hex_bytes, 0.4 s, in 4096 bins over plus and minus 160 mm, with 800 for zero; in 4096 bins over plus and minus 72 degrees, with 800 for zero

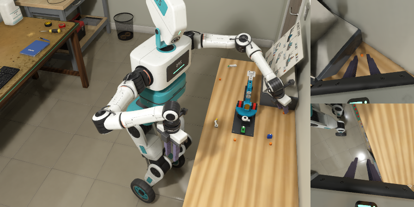R 31 1046 835, 0 100 0, 68 0 -74, 35. L 677 1215 1277, 43 88 22, 47 0 -88, 35. Base. Camera 2110, -3 67 74, 100 4 0

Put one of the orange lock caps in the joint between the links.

800800800800800800B987EC7FC8A7800800800B98800800800
